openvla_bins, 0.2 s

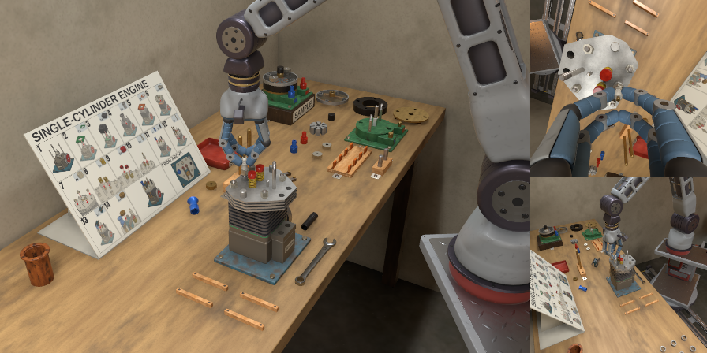R -41 -44 1117, 0 85 52, -100 -4 6, 5, tips 19 -10 145, 18 11 146, -18 5 143, -18 -5 143. Base. Camera 761, 0 -86 -52

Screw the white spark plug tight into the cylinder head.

134 129 126 128 206 174 0 128 126 129 128 130 130 128 130 130 128 126 130 128 128 128
